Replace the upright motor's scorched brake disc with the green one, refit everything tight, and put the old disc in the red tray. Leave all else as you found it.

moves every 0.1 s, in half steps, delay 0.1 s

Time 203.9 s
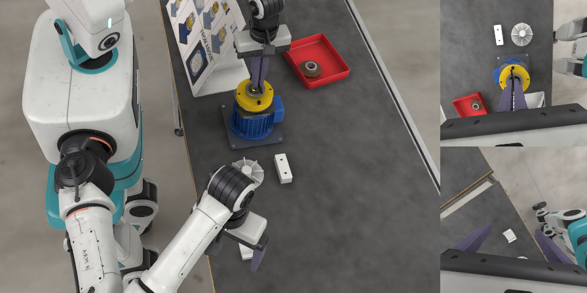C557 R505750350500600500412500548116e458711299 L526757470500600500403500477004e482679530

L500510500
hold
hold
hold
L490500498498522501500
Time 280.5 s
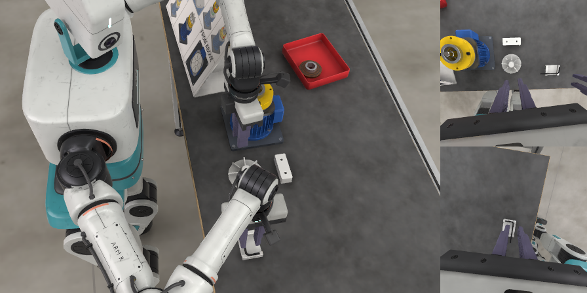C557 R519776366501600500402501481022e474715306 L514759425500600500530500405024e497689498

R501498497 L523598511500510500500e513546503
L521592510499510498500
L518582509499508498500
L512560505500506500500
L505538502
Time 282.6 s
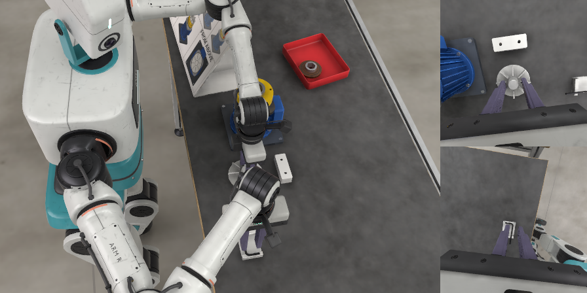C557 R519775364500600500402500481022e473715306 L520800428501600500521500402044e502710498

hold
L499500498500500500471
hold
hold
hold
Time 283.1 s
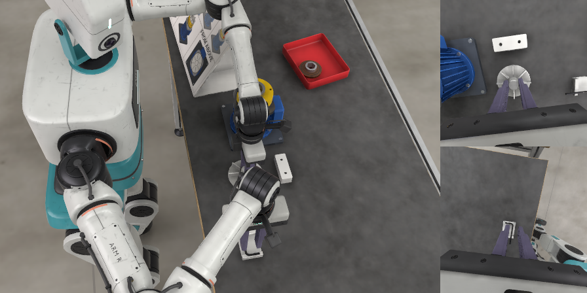C557 R519775364500600499402500481022e473715306 L520800428501600500521500402026e502710498

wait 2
L500486500
L501466502
L502440508
L500422518
L502410530501498502500
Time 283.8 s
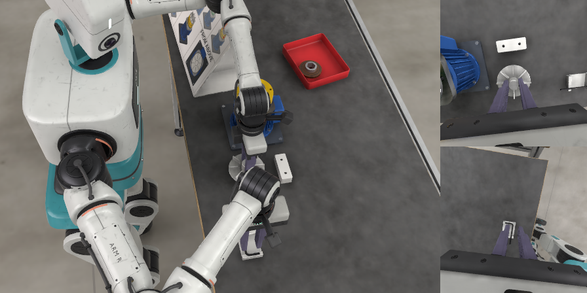C557 R519775364500600500402500481022e473715306 L521788430501600500521500402026e501704501

L504406538501496502500e483446538
L504404543
L505404545500498500500
L506410551501496502500
L507420557501496502500
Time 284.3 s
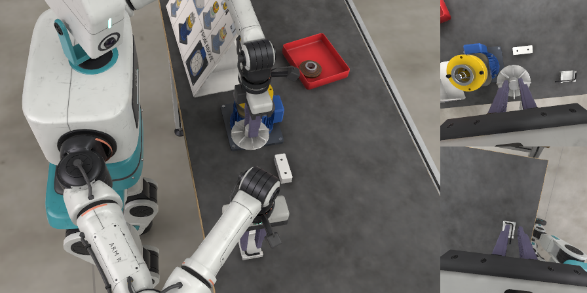C557 R519775364500600500402500481022e473715306 L522764441501600500524499403026e496693511

L508442572500496500500
L509464589500494500500
L510484596501494502500e467496568
L509496589503494501500
L508500565
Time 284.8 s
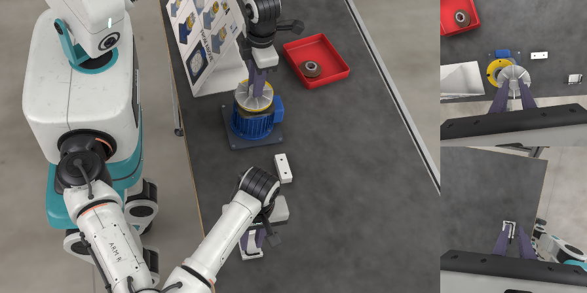C557 R519775364500600500402500481022e473715306 L524752466501600499529499404026e487688531

L505502540502498499500
L503502519
L501500506501498502500
hold
L500500500500500500500
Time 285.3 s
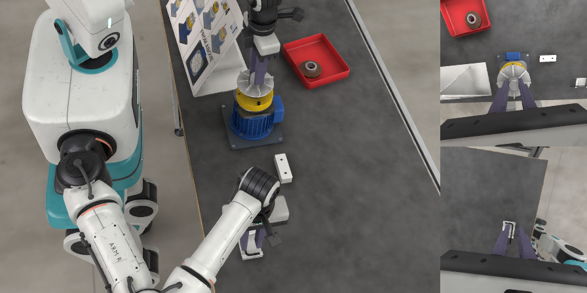C557 R519775364500600500402500481022e473715306 L525753471500600500530500405026e485689534

hold
hold
hold
L503502501
L504506500
L503508501
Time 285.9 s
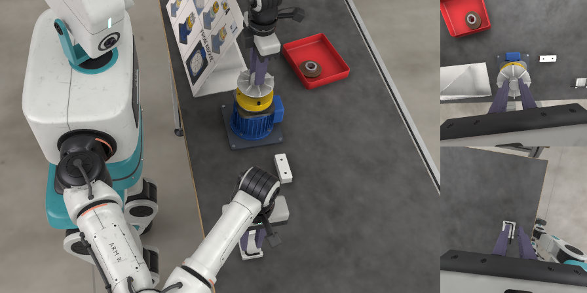C557 R519775364500600500402500481022e473715306 L525753471500600500530500405026e485690535

L500508500
L500508500
L500508500
L500508500
L500510500
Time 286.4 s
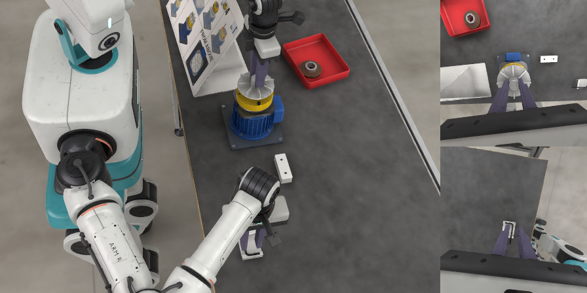C557 R519775364500600499402500481022e473715306 L525755471500600500530500405026e485691535

L502512499
L502510499
L500510500
L500512500
L502512499
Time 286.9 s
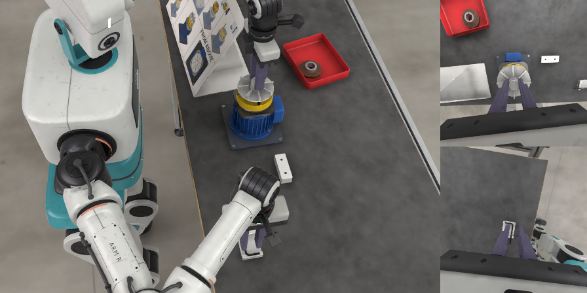C557 R519775364500600500402500481022e473715306 L525758471501600500530500405026e485692535

L502512499
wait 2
L502508499
L502504499
L502500499
L502496499
L502494499
hold
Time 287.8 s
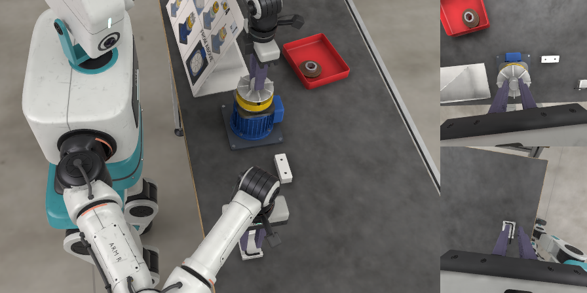C557 R519775364500600499402500481022e473715306 L525758471500600500530500405026e485692535

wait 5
L502496499
L502498499500500500524
L502500499
hold
hold
hold
hold
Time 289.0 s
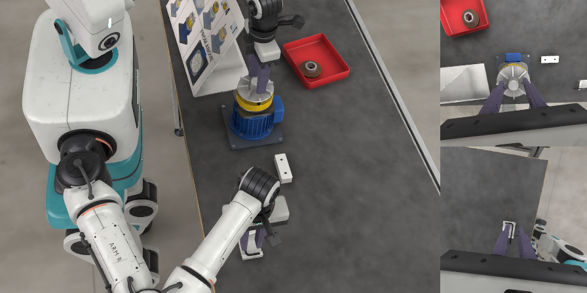C557 R519775364500600499402500481022e473715306 L526758471500600500530500405050e486692535

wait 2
L500486500
L498470501
L493452504
L483440511e481470507
L459444525e466472526
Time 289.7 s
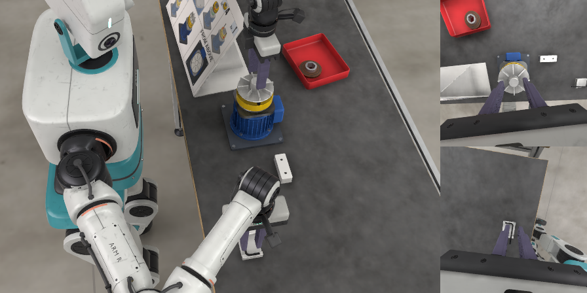C557 R519775364500600500402500481022e473715306 L524750472500600500530500405050e483688536

L434458538e452482547
L421466547
L420470550
L424472545
L430476540
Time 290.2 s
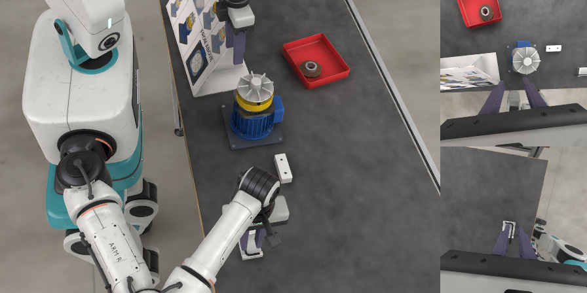C557 R519775364500600500402500481022e473715306 L508740482501600500530499405050e472685547

L448482531
L469490518
L486496507
L496498502
hold
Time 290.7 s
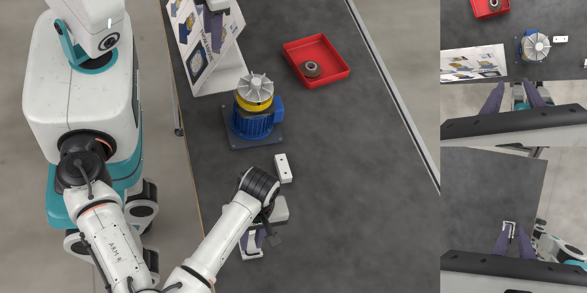C557 R519775364500600500402500481022e473715306 L496736489501600500530500405050e463686554

hold
hold
hold
hold
hold
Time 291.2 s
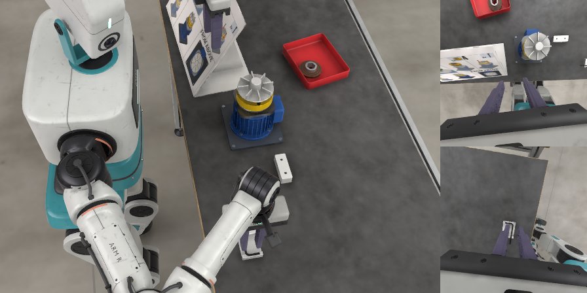C557 R519775364500600499402500481022e473715306 L496736489500600500530500405050e463686554

hold
hold
hold
hold
hold
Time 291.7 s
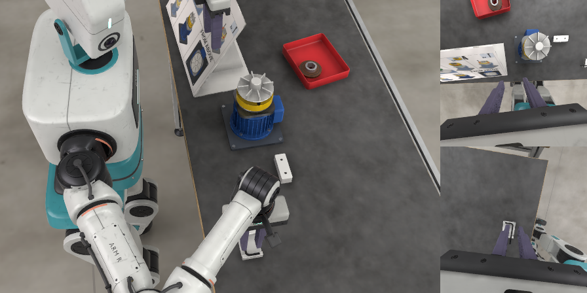C557 R519775364500600499402500481022e473715306 L496736489500600500530500405050e463686554

done
